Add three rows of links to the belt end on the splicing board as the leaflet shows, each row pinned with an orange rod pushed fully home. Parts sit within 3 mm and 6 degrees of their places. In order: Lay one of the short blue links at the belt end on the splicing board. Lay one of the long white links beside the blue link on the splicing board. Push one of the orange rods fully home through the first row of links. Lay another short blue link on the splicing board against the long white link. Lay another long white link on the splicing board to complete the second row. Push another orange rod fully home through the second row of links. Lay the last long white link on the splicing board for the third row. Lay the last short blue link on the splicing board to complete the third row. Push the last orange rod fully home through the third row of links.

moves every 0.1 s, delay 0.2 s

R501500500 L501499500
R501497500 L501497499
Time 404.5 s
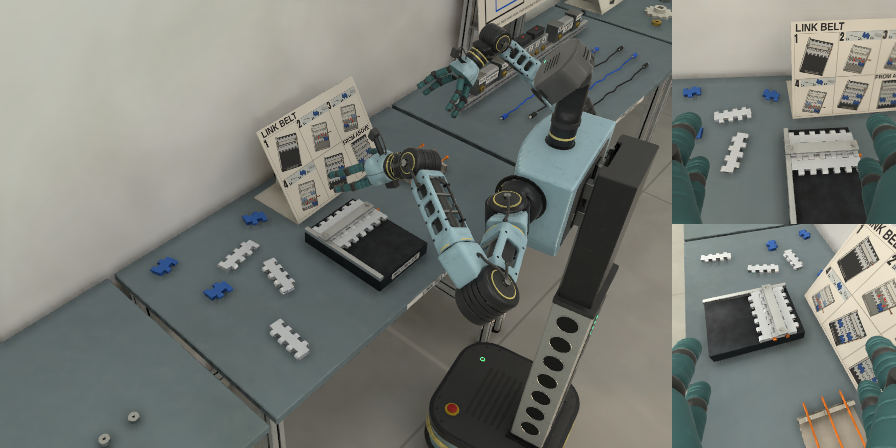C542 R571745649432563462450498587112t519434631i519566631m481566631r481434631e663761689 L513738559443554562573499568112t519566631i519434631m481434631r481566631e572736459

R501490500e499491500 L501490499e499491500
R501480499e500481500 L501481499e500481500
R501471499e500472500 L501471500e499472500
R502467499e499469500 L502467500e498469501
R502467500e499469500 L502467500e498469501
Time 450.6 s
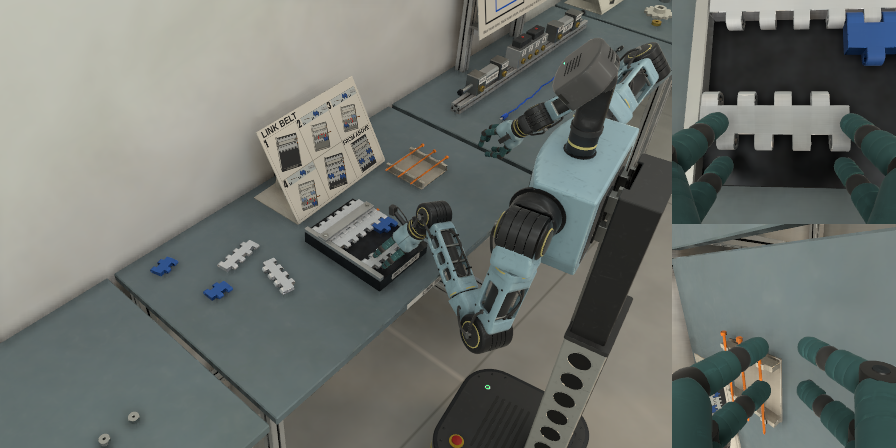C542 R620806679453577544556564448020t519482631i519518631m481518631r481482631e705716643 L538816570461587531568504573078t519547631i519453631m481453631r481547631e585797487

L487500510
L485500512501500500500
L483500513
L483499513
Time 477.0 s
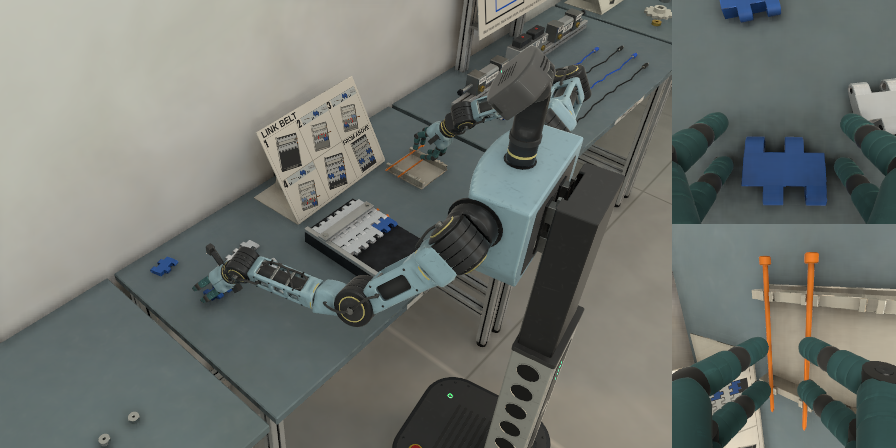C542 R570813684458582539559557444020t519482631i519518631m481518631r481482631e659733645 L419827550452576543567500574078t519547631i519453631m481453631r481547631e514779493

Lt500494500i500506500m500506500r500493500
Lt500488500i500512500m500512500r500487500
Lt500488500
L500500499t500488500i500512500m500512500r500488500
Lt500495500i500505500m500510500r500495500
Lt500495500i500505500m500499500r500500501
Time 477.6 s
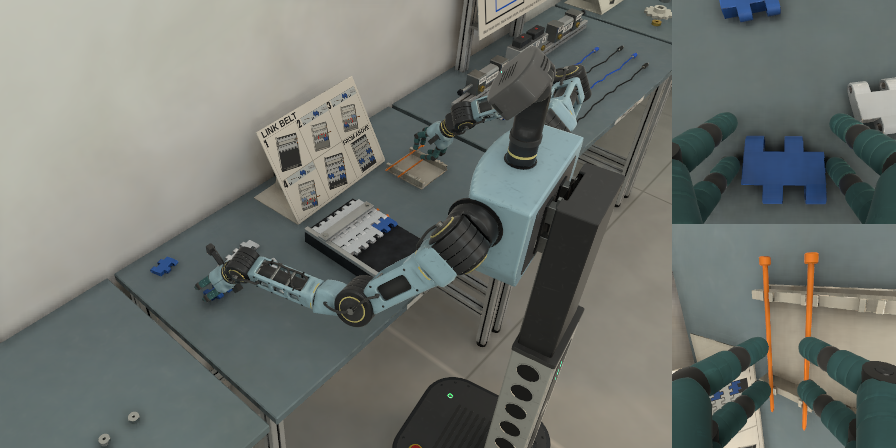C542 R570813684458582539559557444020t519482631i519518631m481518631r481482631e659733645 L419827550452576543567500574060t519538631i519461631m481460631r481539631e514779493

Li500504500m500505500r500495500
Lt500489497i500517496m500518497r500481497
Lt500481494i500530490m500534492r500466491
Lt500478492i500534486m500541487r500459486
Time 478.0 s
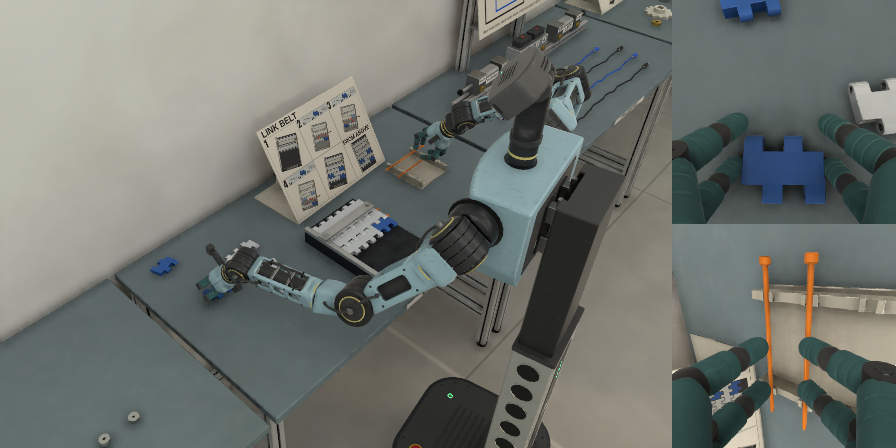C542 R570813684458582539559557444020t519482631i519518631m481518631r481482631e659733645 L419827550452577543567500574047t519531631i519468631m481461631r481538631e514779493

L500499499t500508502i500490502m500508500r500494500
L501494499m500509500r500493500
L502487498m500510500r500491500
L504479496i500487503m500512500r500489500
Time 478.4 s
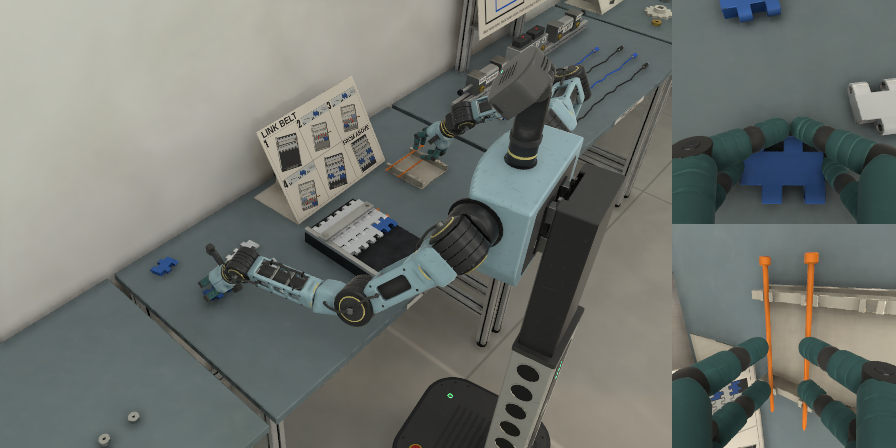C542 R570813684458582539559557444020t519482631i519518631m481518631r481482631e659733645 L419827550452577543567500574002t519513626i519495623m481463631r481536631e514779493

L506474494m500514499r500487499
L507476493m500515498r500486498
L506481494m500516498r500485498
L504488496m500517497r500483497
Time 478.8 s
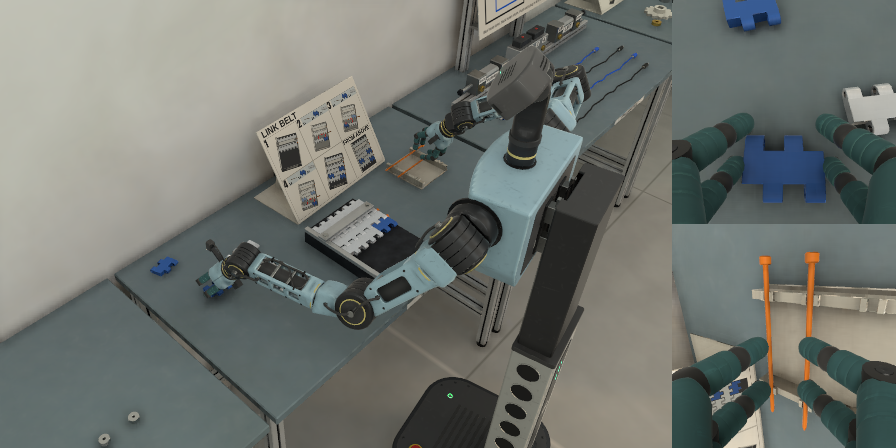C542 R570813684458582539560557444020t519482631i519518631m481518631r481482631e659733645 L420822550452577543567500574043t519530631i519471631m481463632r481537632e515780491

L502494497m500519497r500482497
Lm500520497r500481497
Lm500521496r500480496
Lm500522495r500479496
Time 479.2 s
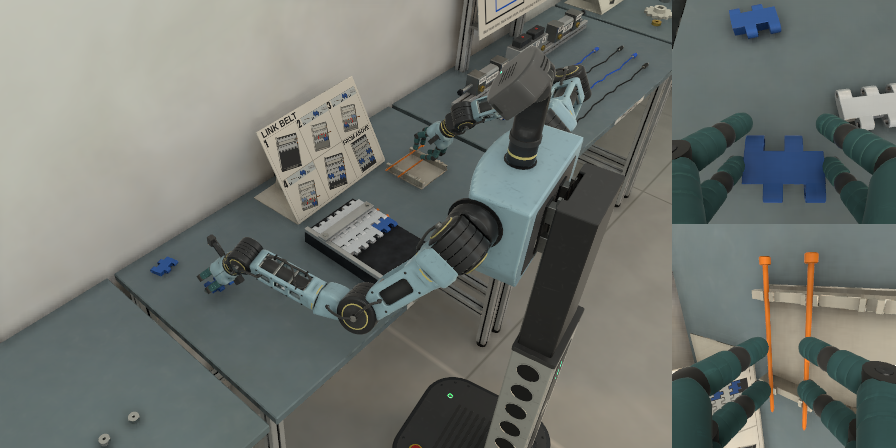C542 R570813684458582539559557444020t519482631i519518631m481518631r481482631e659733645 L421817548452577543567500574044t519530631i519470631m481463632r481537632e516780489

Lm500523495r500477495
L502499500m500524495r500476495
L509495502m500525495r500475495
L519491504m500526494r500474494
L535485507m500527493r500473493
L549481511m500529493r500472493
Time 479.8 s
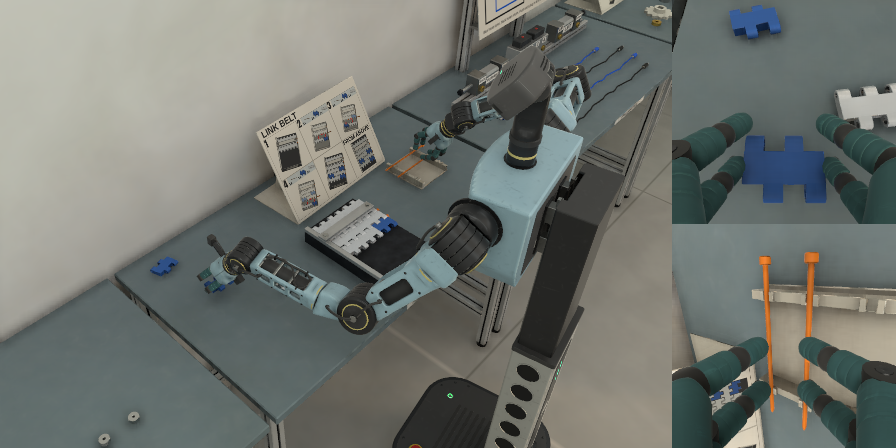C542 R570813684458582539560557444020t519482631i519518631m481518631r481482631e659733645 L422817549452576543567500574044t519530631i519470631m481464632r481537632e516781489

L561479514m500530492r500471492
L568480516500501499500m500531492r500470492e530519488
L572483517500501499500m500532491r500468491
L573486518m500533491
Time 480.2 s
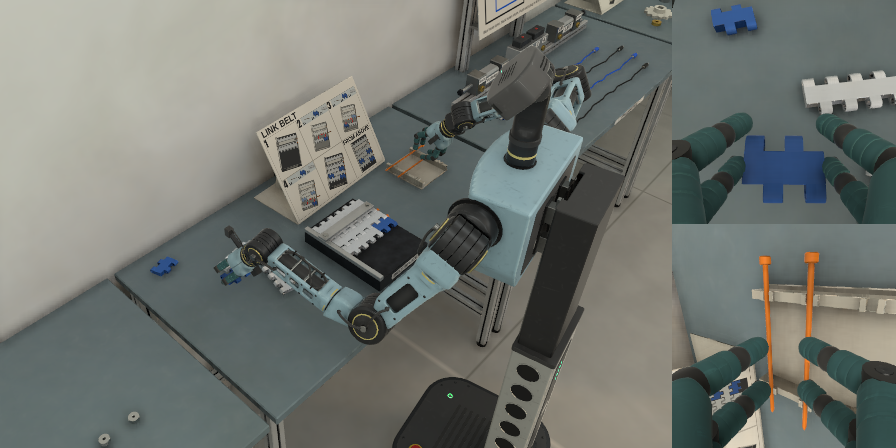C542 R570813684458582539560557444020t519482631i519518631m481518631r481482631e659733645 L435812552452576543567500574044t519530631i519470631m481464632r481537632e523786485

L574490518m500534490r500466490
L574493518r500465490
L575496518m500536489r500464489
L575498517500501499500m500537488e535511497
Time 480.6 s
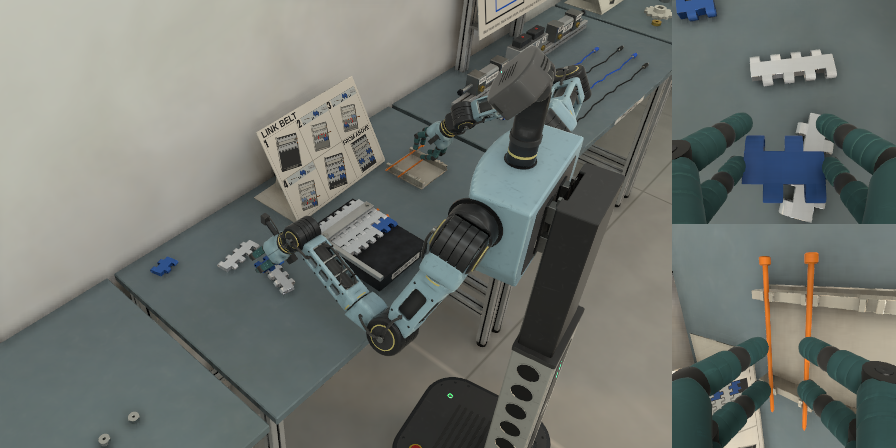C542 R570813684458582539560557444020t519482631i519518631m481518631r481482631e659733645 L457807557452576543567501574044t519530631i519470631m481464632r481536632e534792482

L575499517r500463488e534509498
L574500517m500538487r500462487e534508499
L574501518m500539486r500461487e535507501
L575502518m500540486r500460486e535505502
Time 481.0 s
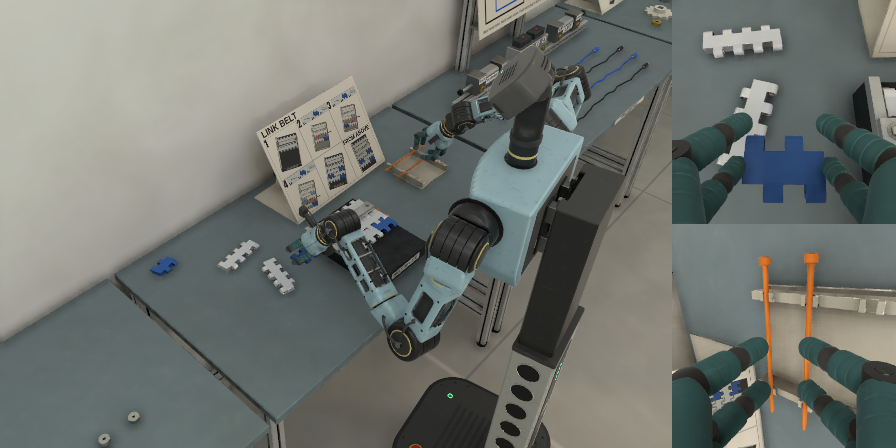C542 R570813684458582539559557444020t519482631i519518631m481518631r481482631e659733645 L481806563452577543568501574044t519530631i519470631m481464632r481536632e545796481

L574502518501501500500r500459485
L573503517m500541485r500458485
L565503515m500542485r500457485
L556503512500501499500m500543485
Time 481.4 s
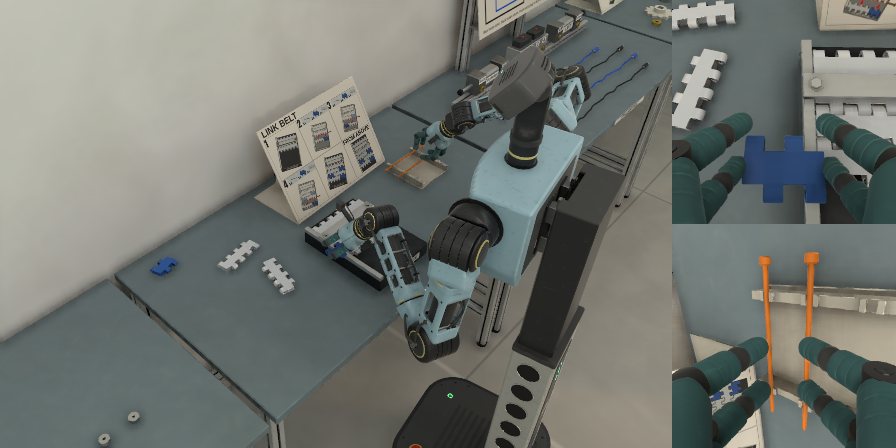C542 R570813684458582539559557444020t519482631i519518631m481518631r481482631e659733645 L504807569453577543568500573044t519530631i519470631m481464632r481536631e556798482

L544503509m500543484r500456484
L532502507m500544484
L520502504
hold
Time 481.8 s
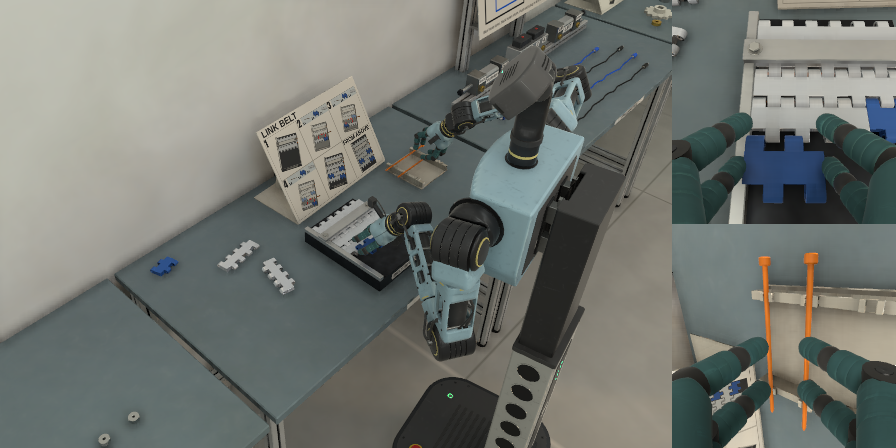C542 R570813684458582539559557444020t519482631i519518631m481518631r481482631e659733645 L523808574453576544569500573044t519530631i519470631m481464632r481536632e566798482

hold
hold
hold
L501505498e497501497
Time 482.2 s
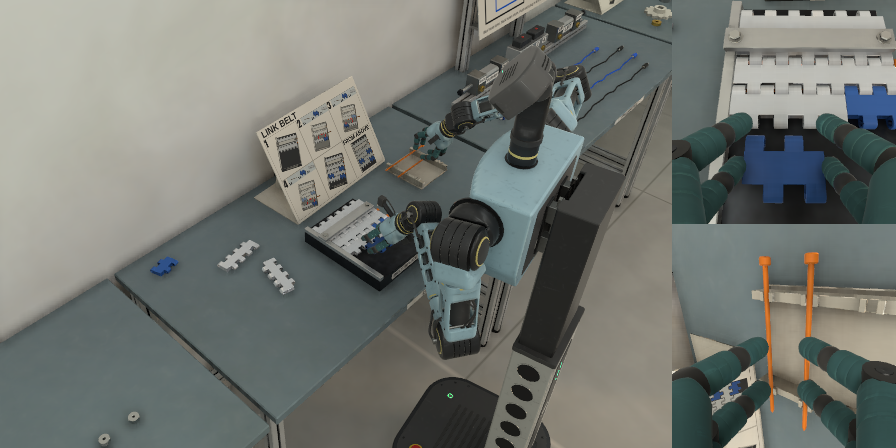C542 R570813684458582539559557444020t519482631i519518631m481518631r481482631e659733645 L528808575453577544569500573044t519530631i519470631m481464632r481536632e568798483

L501511498
L501517498
L501520498
L500519498
L501516498
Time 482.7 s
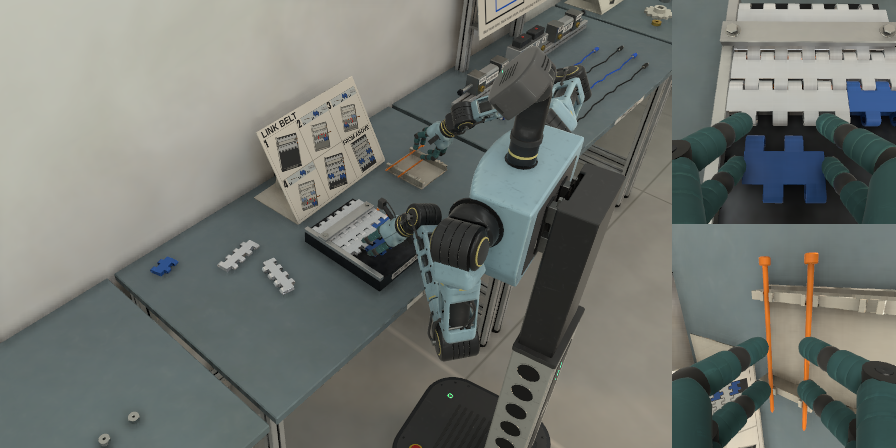C542 R570813684458582539559557444020t519482631i519518631m481518631r481482631e659733645 L528811575454577544569500573044t519530631i519470631m481464632r481536632e567798482

L500510498
hold
L500502498
hold
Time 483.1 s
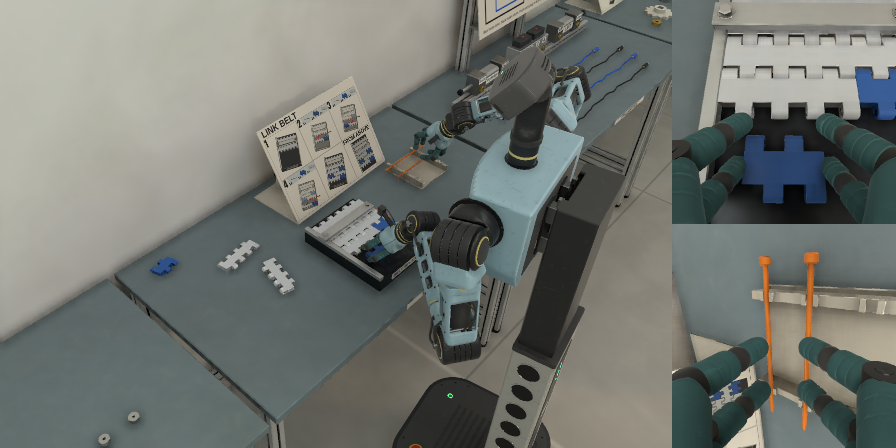C542 R570813684458582539559557444020t519482631i519518631m481518631r481482631e659733645 L528816575454577544569500573044t519530631i519470631m481464632r481536632e568798479

hold
Lt500514500i500486500m500533491r500467491
Lm500531491r500468491
Lm500530492r500470492
Lm500529493r500471493
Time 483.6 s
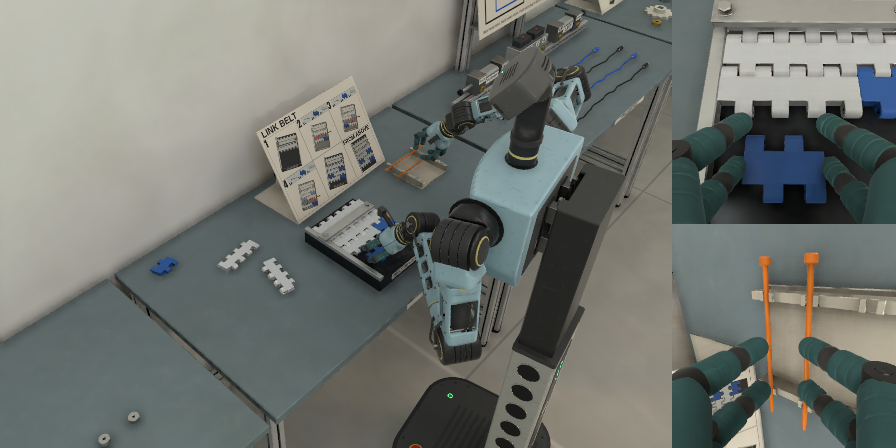C542 R570813684458582539559557444020t519482631i519518631m481518631r481482631e659733645 L528817575454577544569500573048t519532631i519468631m481464632r481536632e568798479

Lm500527493r500472493
Lm500526494r500474494
Lm500524494r500475494
Lm500523495r500476495
Lm500522495r500478495
Lm500520496r500479496
Lm500519496r500480496
Lm500518497r500482497
Lm500516497r500483497
Lm500515497r500484497
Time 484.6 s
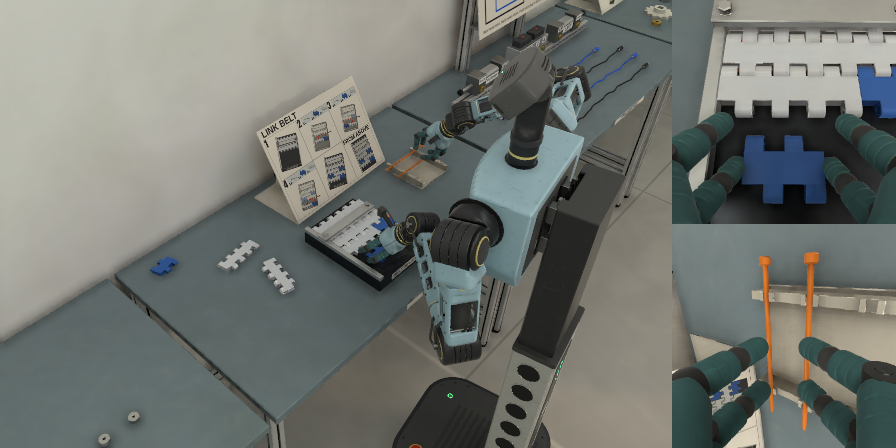C542 R570813684458582539559557444020t519482631i519518631m481518631r481482631e659733645 L528817575454577544569500573071t519544631i519456631m481463631r481537631e568798479

Lm500514498r500486497
Lm500512498r500487498
Lm500511499r500488498
Lm500510499r500490499
Lm500509499r500491499
Lm500507499r500492499
Lm500506500r500493500
Lm500505500r500495500
Lm500504500r500496500
Lm500503500r500497500
Lm500501500r500498500
Lm500500501r500499500
Lm500499500r500501500
Lm500498500r500502500
Lm500498500r500503500
Lm500497500r500504500
Lm500496500r500504500
Lm500496500
L500499500499499501500m500496500r500502500
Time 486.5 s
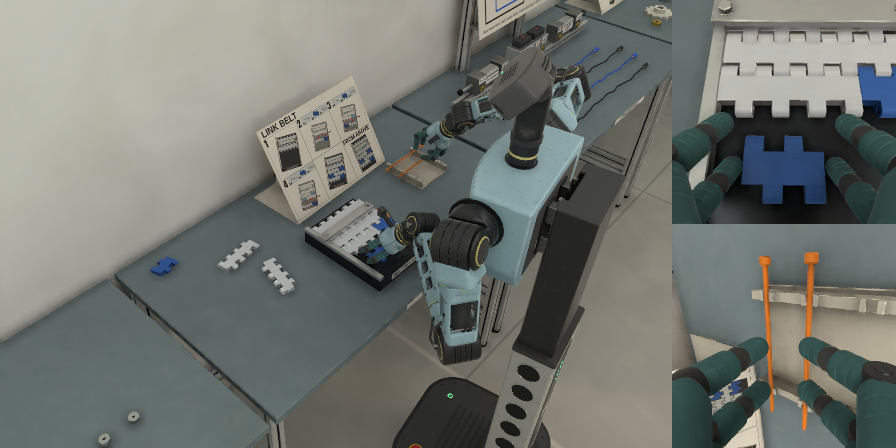C542 R570813684458582539559557444020t519482631i519518631m481518631r481482631e659733645 L528817575454577544569500573071t519544631i519456631m481460631r481541631e568798479

L500498500497499503500m500497500
L501496502494499506500r500501500
L501494503492500509500r500501500
L501494503491500509500m500501500r500501500
L500495501491500508500m500501500
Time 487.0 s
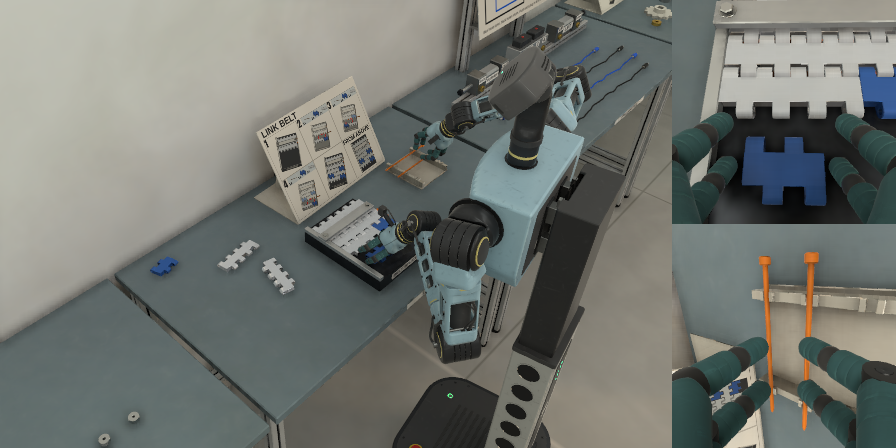C542 R570813684458582539559557444020t519482631i519518631m481518631r481482631e659733645 L528817575451577541568504573071t519544631i519456631m481456631r481543631e568798481

L497496497494500506500
L493498491496500504500e493500499
L489498487e492500492
L487499485e492500489
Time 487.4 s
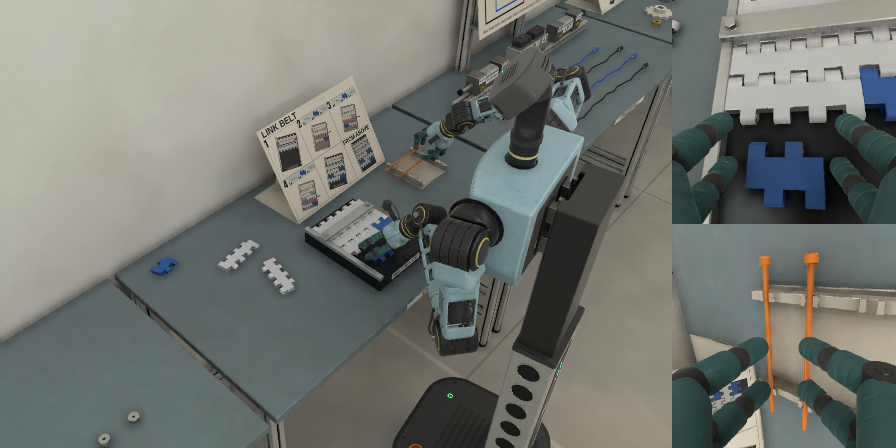C542 R570813684458582539559557444020t519482631i519518631m481518631r481482631e659733645 L527815576444576534567517572071t519544631i519456631m481456631r481544631e567798485

L488499486e494500489
L490499488
L493500491
hold
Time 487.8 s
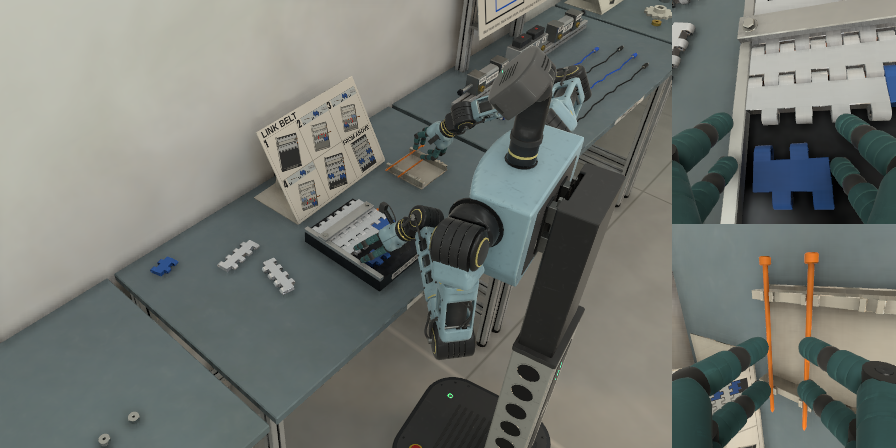C542 R570813684458582539559557444020t519482631i519518631m481518631r481482631e659733645 L524815572443575533567519572071t519544631i519456631m481456631r481544631e565798482

L501500496
L507500498r500499500
L515500495r500498500
L523499490
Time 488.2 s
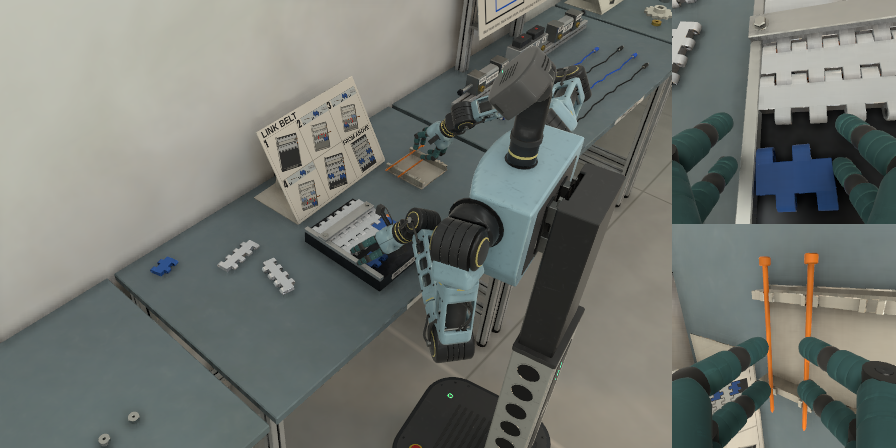C542 R570813684458582539559557444020t519482631i519518631m481518631r481482631e659733645 L522815570443575533567519572071t519544631i519456631m481456631r481546631e565798480

L526499486r500499500
L524499486
L517499489500499500500
L510500493
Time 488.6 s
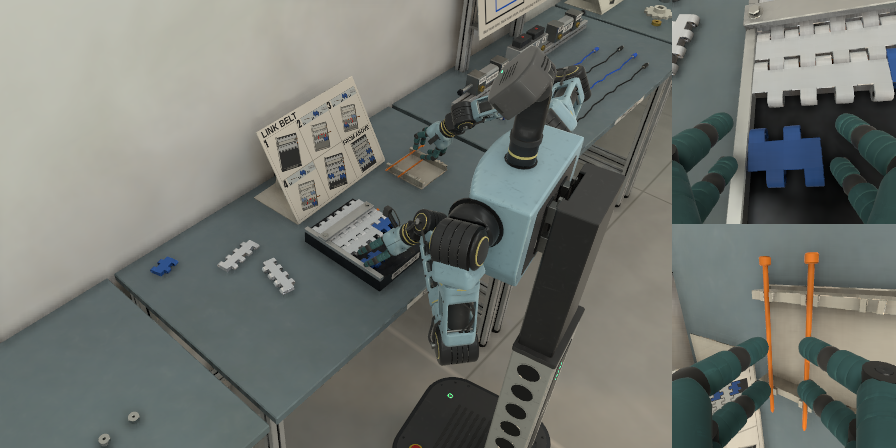C542 R570813684458582539559557444020t519482631i519518631m481518631r481482631e659733645 L528815568443575533567519572071t519544631i519456631m481456631r481544631e568797478

hold
hold
hold
hold
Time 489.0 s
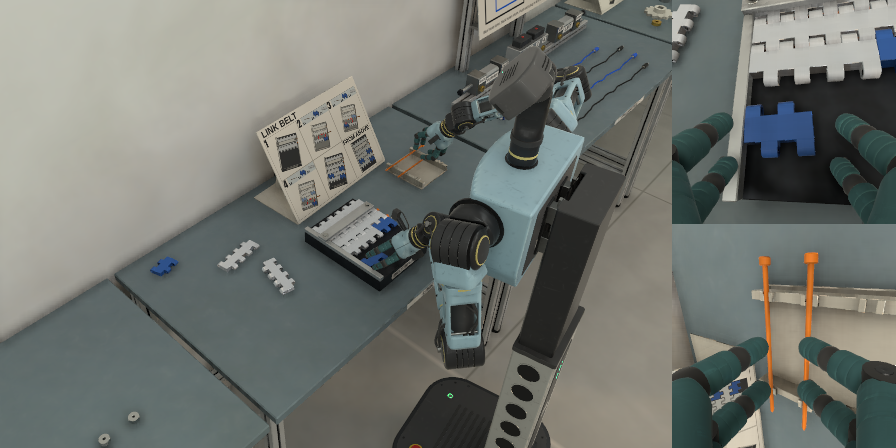C542 R570813684458582539559557444020t519482631i519518631m481518631r481482631e659733645 L532815566443575533566519572071t519544631i519456631m481456631r481544631e570797475

Lt500487500i500512500m500512500r500488500
hold
Lt500488500i500512500m500512500r500488500
Lt500488500i500512500m500512500r500488500
Lt500488500i500512500m500512500r500488500
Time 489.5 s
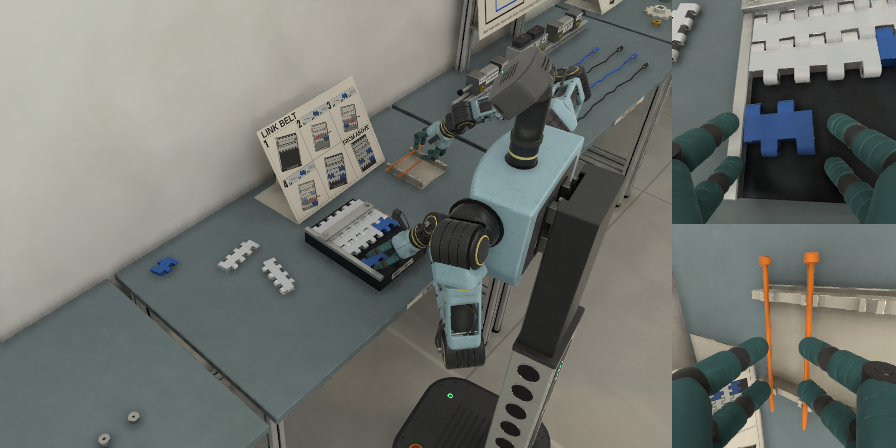C542 R570813684458582539559557444020t519482631i519518631m481518631r481482631e659733645 L532815566443575533566519572055t519535631i519463631m481463631r481537631e570797475

Lt500488500i500512500m500512500r500488500
Lt500495500i500511500m500511500r500488500
Lt500495500i500506500m500506500r500495500
Li500505500m500505500r500495500
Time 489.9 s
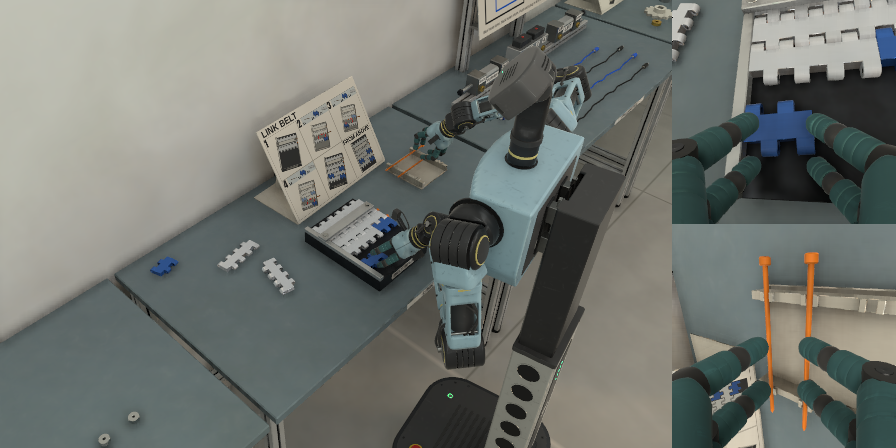C542 R570813684458582539559557444020t519482631i519518631m481518631r481482631e659733645 L532815566443575533566519572029t519521631i519476631m481476631r481524631e570797475

Lt500493498i500509497m500509497r500492497
Lt500499500i500502500m500502500r500499500
Lr500499500
L501500499501500499500i500497501r500502501
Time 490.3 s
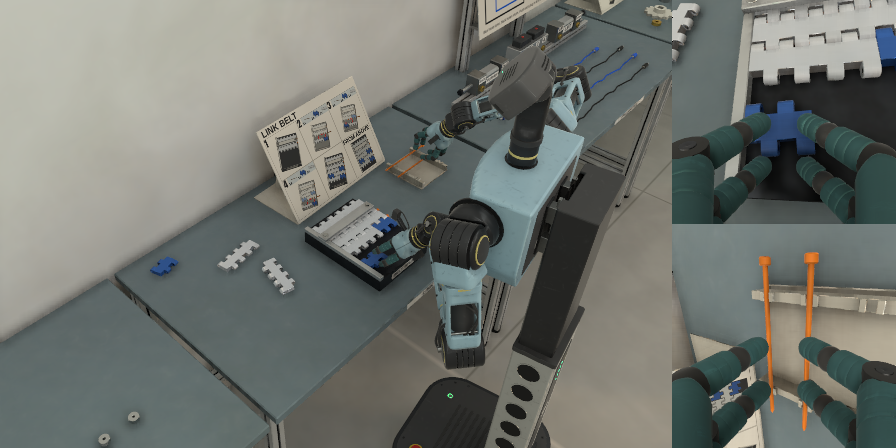C542 R570813684458582539559557444020t519482631i519518631m481518631r481482631e659733645 L532815566443575533566519572016t519516631i519484631m481484631r481516631e570797475

L501501498503500498500
L501502498504500496500
L500503497506500495500e497499490
L500503497507500494500
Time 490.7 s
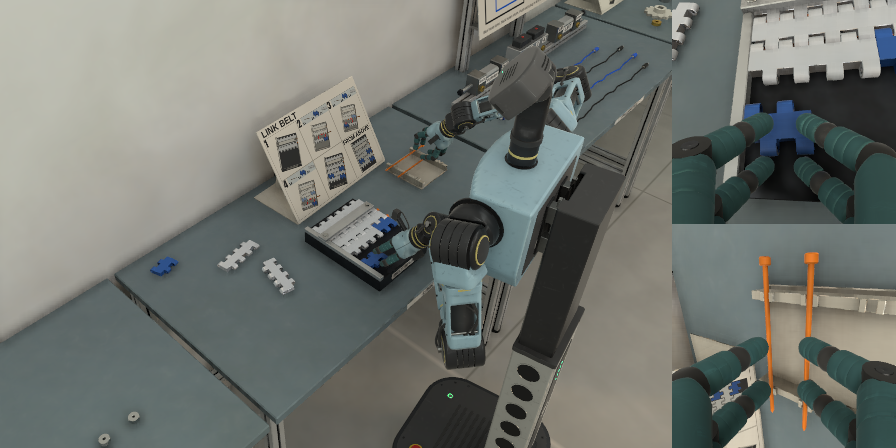C542 R570813684458582539559557444020t519482631i519518631m481518631r481482631e659733645 L532815566443575533567518572015t519516631i519484631m481485631r481516631e570797475

L500504496508500493500
L500503497508500493500
L500503497507500494500
L498502499505500496500
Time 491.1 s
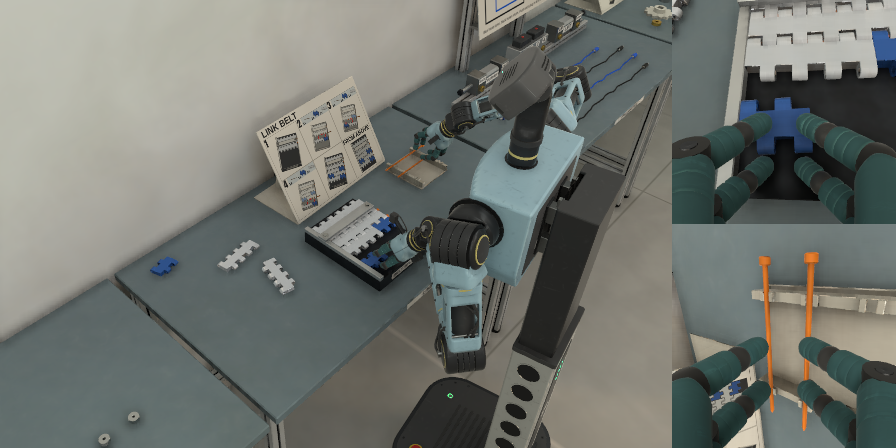C542 R570813684458582539559557444020t519482631i519518631m481518631r481482631e659733645 L533816565448576538567509573016t519516631i519484631m481485631r481516631e570796471

L494501503503500497500
L490500506
L486500509
L486500509
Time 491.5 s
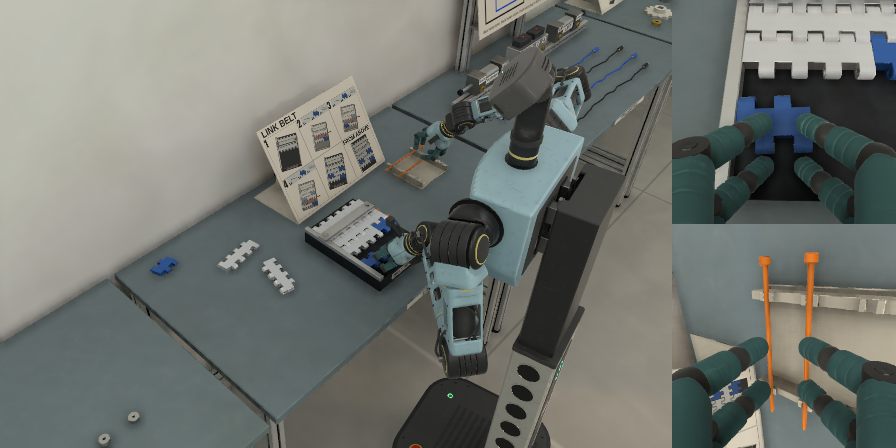C542 R570813684458582539559557444020t519482631i519518631m481518631r481482631e659733645 L532817565452577543568501574016t519516631i519484631m481485631r481516631e569796469

L489500508m500499500
L493500505
hold
L498500500
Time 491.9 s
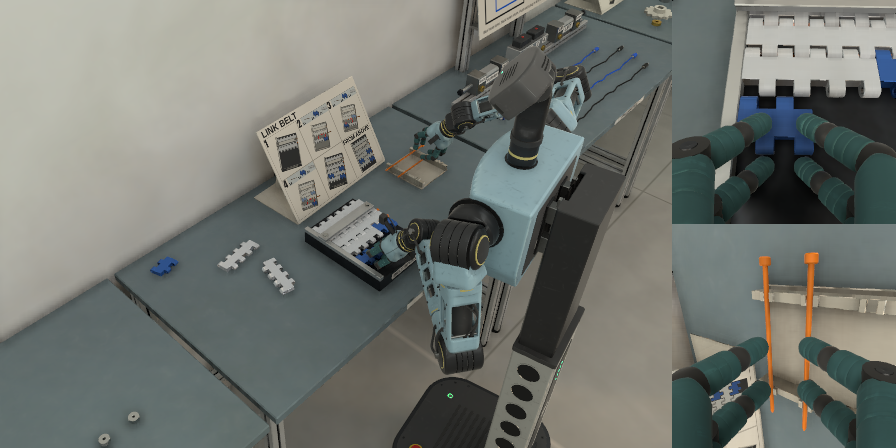C542 R570813684458582539559557444020t519482631i519518631m481518631r481482631e659733645 L528817568453577543568500574016t519516631i519484631m481485631r481516631e568797473

Lm500499500
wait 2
L498500500
L497500501
L496500502m500499500
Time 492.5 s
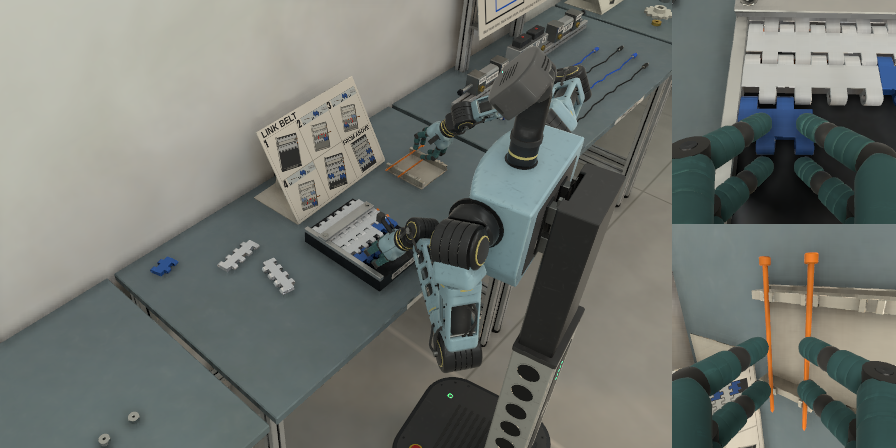C542 R570813684458582539559557444020t519482631i519518631m481518631r481482631e659733645 L527817569453577543568500574016t519516631i519484631m481484631r481516631e567797474

L496500503500501500500e493501503
L496499502
hold
hold
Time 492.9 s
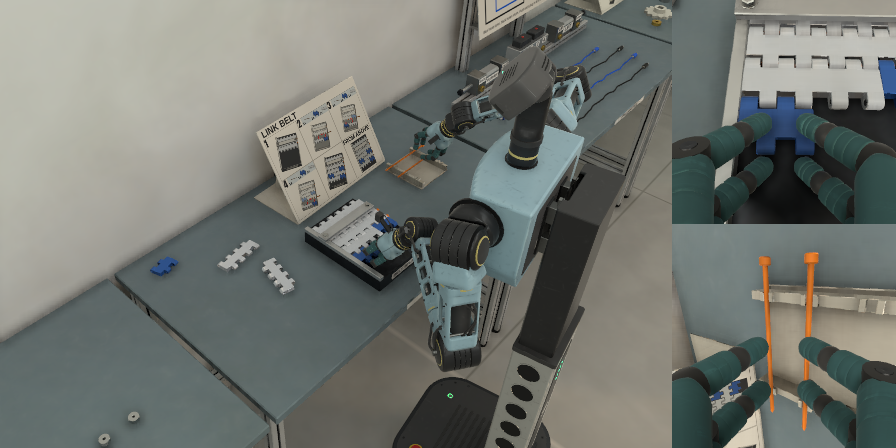C542 R570813684458582539559557444020t519482631i519518631m481518631r481482631e659733645 L526817570453577543568500574016t519516631i519484631m481484631r481516631e566797475

hold
L504496495t500503500i500497500m500496501r500503501
L507492491t500515500i500485500m500482500r500517500
L508482489t500526500i500474500m500471500r500530500
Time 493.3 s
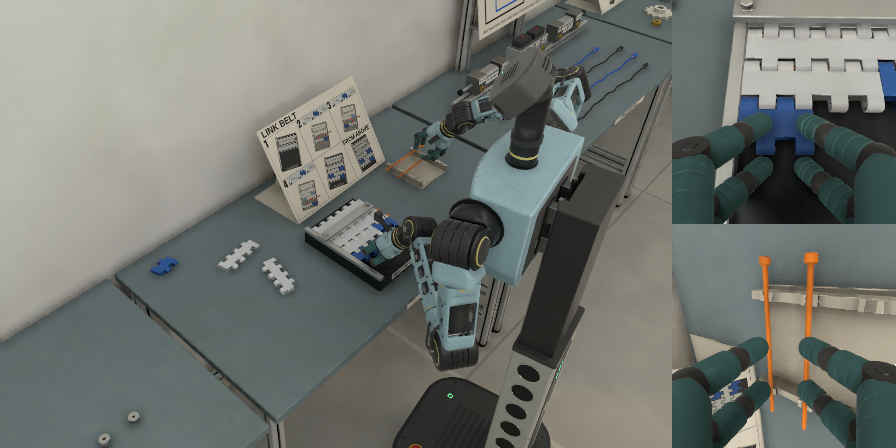C542 R570813684458582539559557444020t519482631i519518631m481518631r481482631e659733645 L525817570453577544568500573016t519516631i519484631m481484631r481516631e565797475

L503475490t500535500i500465500m500465500r500536500
L490473494499499498500t500538499i500465500m500467500r500534500
L475478497497498497500t500536493i500459491m500459491r500539491
L456484500495497495500t500527491i500469491m500470491e477504531
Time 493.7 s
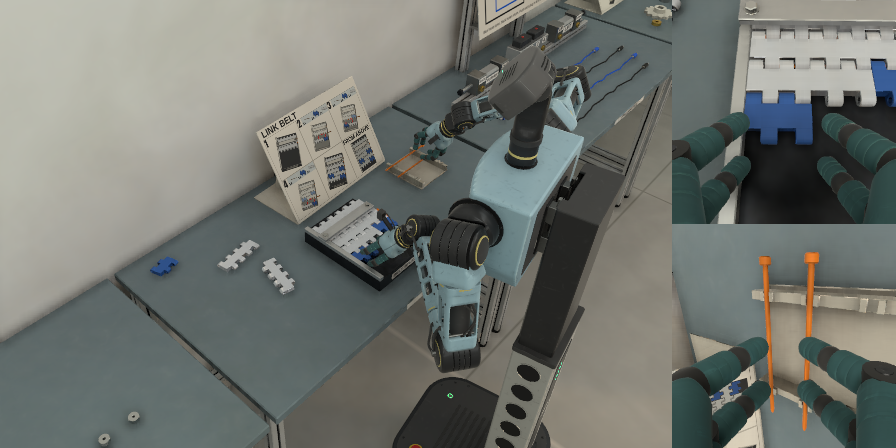C542 R570813684458582539559557444020t519482631i519518631m481518631r481482631e659733645 L527812568453577544568500573061t519540632i519463632m481461632r481540632e567797473

L441489501494496493500m500481492e468502537
L430492502494496491500e461499541
L425494502493496491500t500502499i500497498e456495542
L424496502493496491500m500499499e453491542
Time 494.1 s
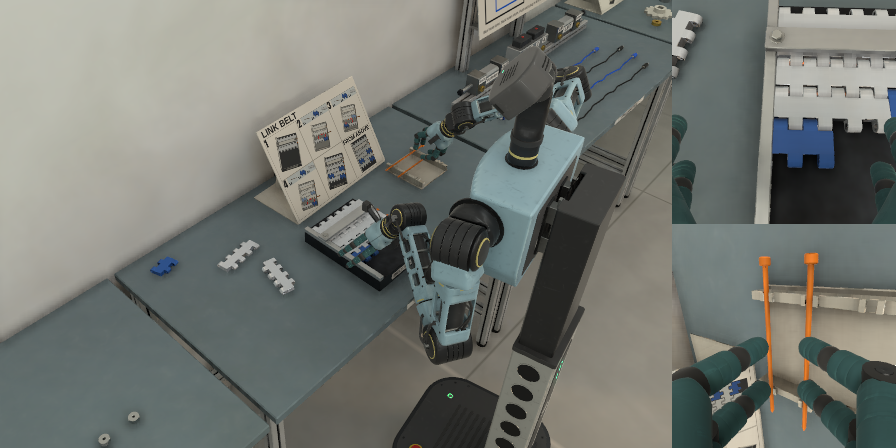C542 R570813684458582539559557444020t519482631i519518631m481518631r481482631e659733645 L516807568456581539566500575112t519577624i519424625m481424625r481576625e561798482

L423497501493496491500e451486539
L423500502493496491500e450481536
L423503501493495491500e449476533
L424508502493495491500
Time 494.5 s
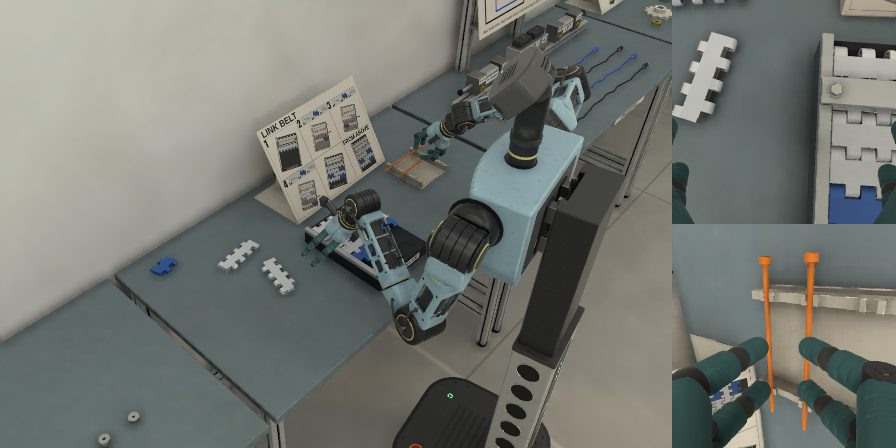C542 R570813684458582539559557444020t519482631i519518631m481518631r481482631e659733645 L492806569463588531563499577112t519579623i519421623m481421623r481578623e547796495

L426512501494495492500
L433516501494496493500
L443517500495497495500
L457516500497498496500
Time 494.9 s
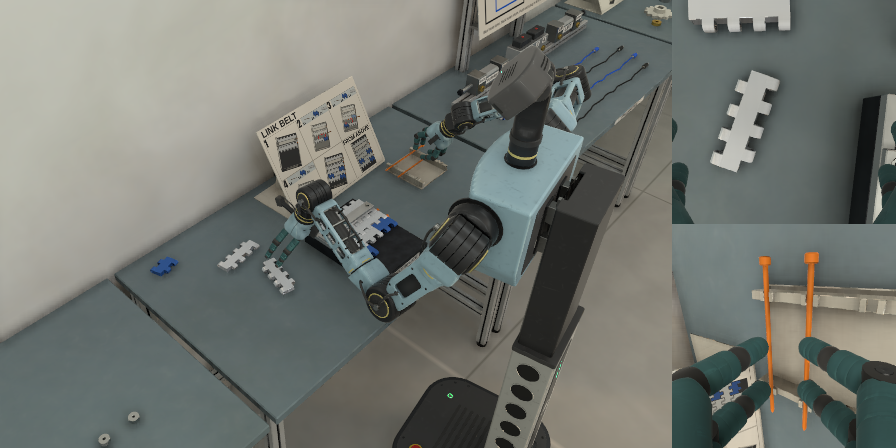C542 R570813684458582539559557444020t519482631i519518631m481518631r481482631e659733645 L468809570472594522559499580112t519579623i519421623m481421623r481578623e531788505

L470512499498498498500
L483508498
hold
L497502498
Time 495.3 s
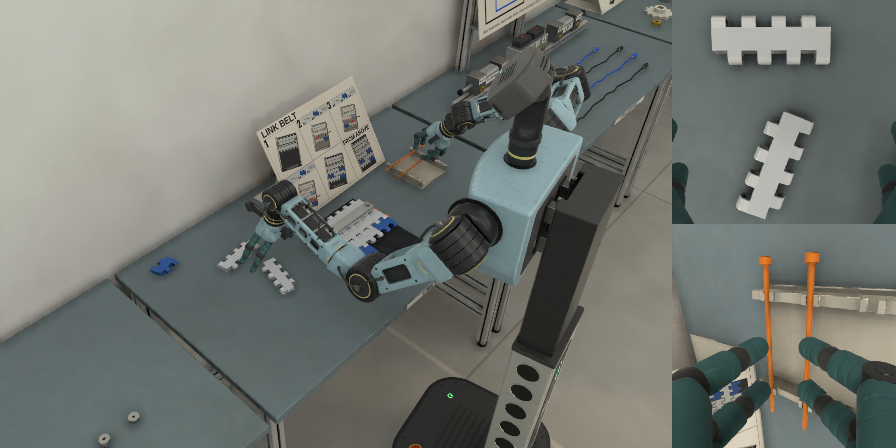C542 R570813684458582539559557444020t519482631i519518631m481518631r481482631e659733645 L453814570478596517557499582112t519579623i519421623m481421623r481578623e521778511

hold
hold
hold
hold
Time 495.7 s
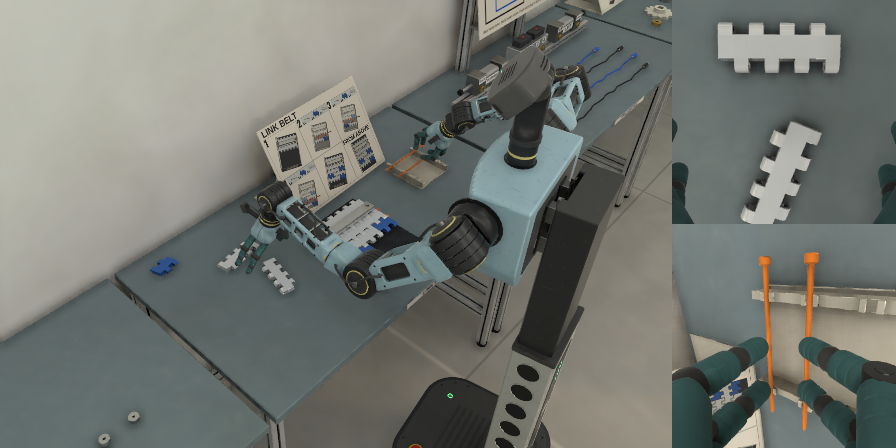C542 R570813684458582539559557444020t519482631i519518631m481518631r481482631e659733645 L450815570477596516556500583112t519579623i519421623m481421623r481578623e520777512

hold
B504500500
B513500500
B526500500
B537500500
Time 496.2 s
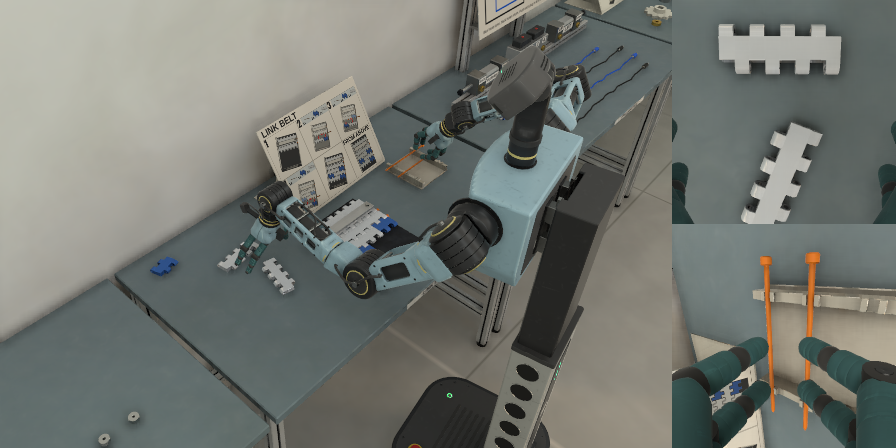C542 R570813684458582539559558444020t519482631i519518631m481518631r481482631e659733645 L450814570477596516556500583112t519579623i519421623m481421623r481578623e519777512

B541500500
B538500500
B529499500
B516499500
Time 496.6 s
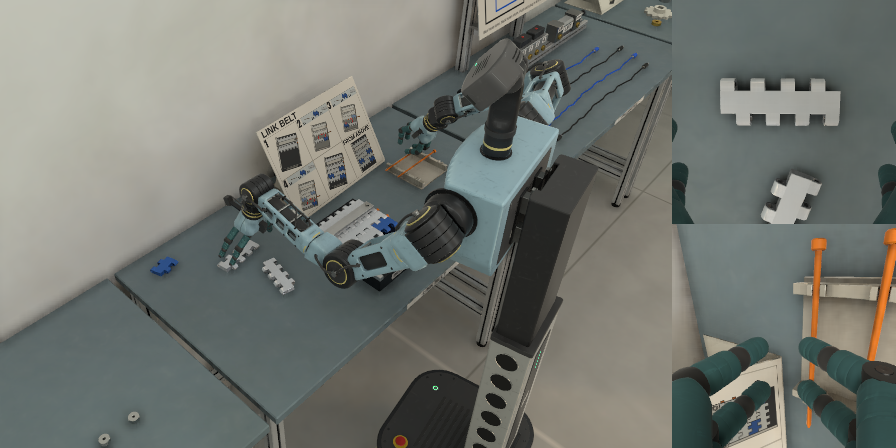C542 R556814693458582539560557444020t519482631i519518631m481518631r481482631e647733652 L436816579477596516556500583112t519579623i519421623m481421623r481578623e508777519

hold
L504496496
hold
hold
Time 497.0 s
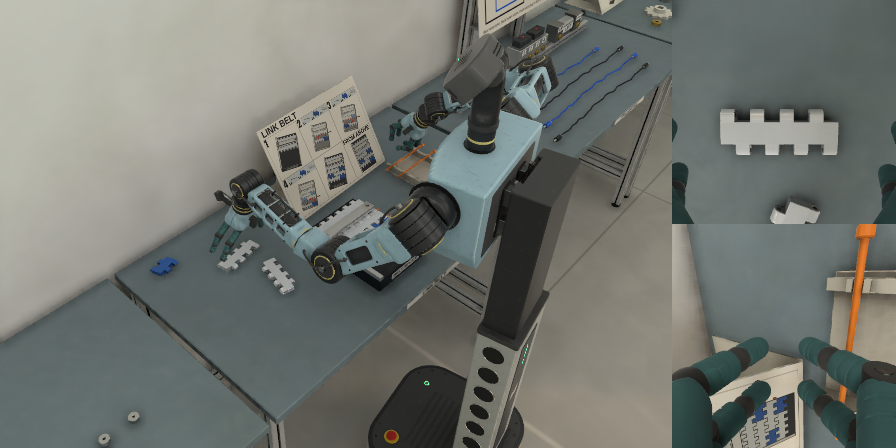C542 R552813696458582539559557444020t519482631i519518631m481518631r481482631e641732657 L432815582477596516556500583112t519579623i519421623m481421623r481578623e502778524

hold
hold
hold
hold
